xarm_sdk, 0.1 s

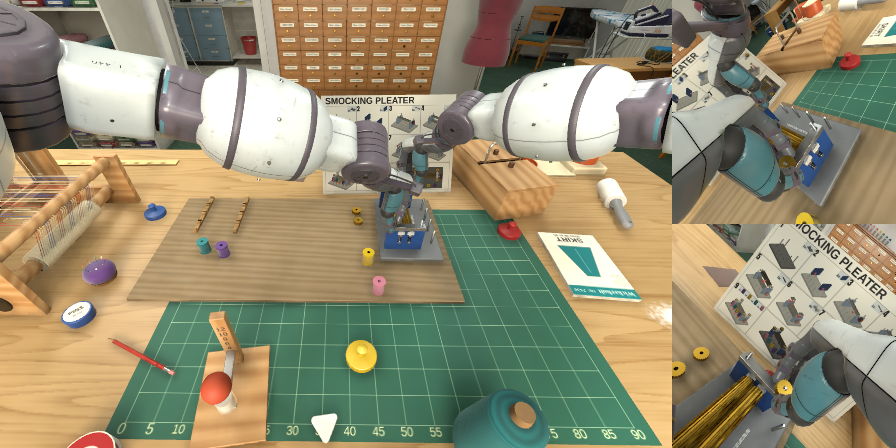R 908 -210 115, 0 0 -100, 96 30 0, 15, tips 22 39 153, 34 74 154, 9 74 153. L 742 -130 115, 0 -1 -100, -84 54 -1, 12, tips 32 -39 153, 34 -76 156, 8 -66 152. Base. Head 0 41. Camera 193 0 584, 75 0 -66, 0 -100 0
right.set_servo_cartesian([907.5, -209.7, 114.9, -179.9, 0.0, 107.2])
right.set_gripper_position(105)
right.move_thumb(21.5, 38.6, 153.0)
right.move_index(34.3, 73.6, 154.0)
right.move_middle(8.8, 74.0, 153.4)
left.set_servo_cartesian([742.0, -129.9, 114.9, -179.6, -0.2, -122.5])
left.set_gripper_position(87)
left.move_thumb(32.2, -38.5, 152.8)
left.move_index(33.8, -75.7, 155.9)
left.move_middle(7.9, -66.4, 151.7)
base.move(0.0, 0.0, 0.0)
head.move(0.0, 41.4)

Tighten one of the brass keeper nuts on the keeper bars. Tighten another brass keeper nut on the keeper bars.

right.set_servo_cartesian([908.4, -208.8, 115.0, -179.9, 0.0, 96.0])
right.set_gripper_position(1)
right.move_thumb(24.4, 66.9, 142.5)
right.move_index(31.6, 60.4, 149.2)
right.move_middle(8.1, 62.7, 148.3)
left.set_servo_cartesian([740.4, -131.3, 114.3, -179.9, -0.3, -123.1])
left.set_gripper_position(84)
left.move_thumb(30.6, -38.4, 152.9)
left.move_index(34.9, -75.8, 155.9)
left.move_middle(7.8, -67.9, 151.7)
base.move(0.2, -0.1, 0.0)
head.move(0.0, 41.5)
